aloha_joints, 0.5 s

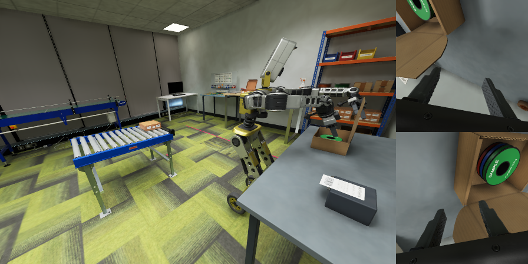R joints 102 44 -101 113 85 -52 55, 476 -67 955, 36 43 -83, -36 88 30, 55. L joints 84 62 -82 64 132 -70 -30, 567 349 970, 35 -68 -64, 50 72 -49, 70. Torso joints 355. Base. Camera 516 -1115 1282, -70 62 -36, 68 73 -6
[1.472, 1.088, -1.426, 1.113, 2.306, -1.216, -0.519, 0.63, 1.786, 0.763, -1.764, 1.968, 1.477, -0.912, 0.968, 0.50, 0.355, 0.000, 0.000, 0.000]

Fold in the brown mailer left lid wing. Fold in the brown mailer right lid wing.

[1.470, 1.088, -1.426, 1.112, 2.307, -1.214, -0.521, 0.63, 1.560, 0.872, -1.559, 1.555, 2.008, -0.827, 0.061, 0.50, 0.356, 0.000, 0.000, 0.000]
